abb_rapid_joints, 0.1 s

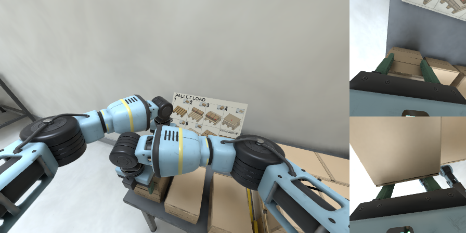R joints 105 -9 -90 82 77 -90 107, 408 133 140, 0 -1 -100, -28 -96 1, 70. L joints 112 12 -94 62 86 -82 34, 615 72 140, 2 0 -100, -29 -96 -1, 70. Torso joints 396. Base. Camera 205 3 613, 80 3 -60, 4 -100 0
T_ROB_R: MoveAbsJ [105.1,-8.6,-90.4,82.2,77.4,-90.3,107.2], vmax, fine, tool0;
T_ROB_R: g_MoveTo 70.2;
T_ROB_L: MoveAbsJ [111.6,11.5,-93.9,62.1,86.2,-82.1,34.2], vmax, fine, tool0;
T_ROB_L: g_MoveTo 70.2;
Set_torso [395.6];
Set_base [0.0,0.0,0.0];

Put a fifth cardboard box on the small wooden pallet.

T_ROB_R: MoveAbsJ [105.3,-8.2,-90.2,81.2,77.2,-90.2,105.8], vmax, fine, tool0;
T_ROB_R: g_MoveTo 70.0;
T_ROB_L: MoveAbsJ [112.4,13.0,-95.7,65.6,87.5,-81.5,35.8], vmax, fine, tool0;
T_ROB_L: g_MoveTo 70.0;
